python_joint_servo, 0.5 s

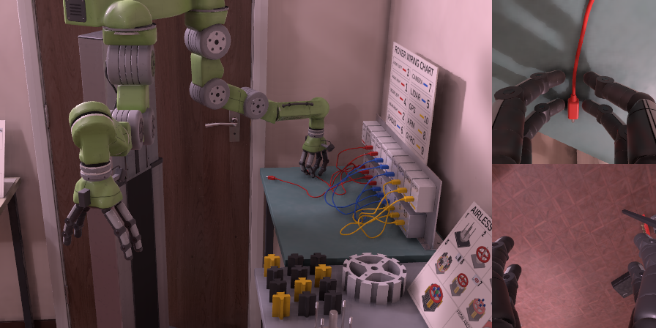R joints 63 6 87 23 111 158 44, 296 -617 297, 0 0 -100, 100 7 0, 126, tips 18 -74 147, 18 74 147, -18 74 147, -18 -74 147. L joints 60 2 54 28 31 -101 36, 310 602 17, -1 1 -100, -42 -91 0, 19, tips 18 18 146, 18 -18 147, -18 -18 147, -18 18 146. Torso joints 822. Base. Camera 1062 -1501 918, -41 83 -37, 89 45 1
right.servo_j([1.098, 0.100, 1.524, 0.409, 1.937, 2.763, 0.768])
right.gripper.move(0.126)
right.move_thumb(0.018, -0.074, 0.147)
right.move_index(0.018, 0.074, 0.147)
right.move_middle(-0.018, 0.074, 0.147)
right.move_ring(-0.018, -0.074, 0.147)
left.servo_j([1.049, 0.034, 0.948, 0.483, 0.533, -1.765, 0.637])
left.gripper.move(0.019)
left.move_thumb(0.018, 0.018, 0.146)
left.move_index(0.018, -0.018, 0.147)
left.move_middle(-0.018, -0.018, 0.147)
left.move_ring(-0.018, 0.018, 0.146)
torso.move(0.822)
base.move(0.000, 0.000, 0.000)

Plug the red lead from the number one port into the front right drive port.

left.servo_j([1.048, 0.037, 0.938, 0.482, 0.528, -1.753, 0.632])
left.gripper.move(0.012)
left.move_thumb(0.018, 0.013, 0.146)
left.move_index(0.018, -0.012, 0.146)
left.move_middle(-0.018, -0.013, 0.147)
left.move_ring(-0.018, 0.014, 0.146)
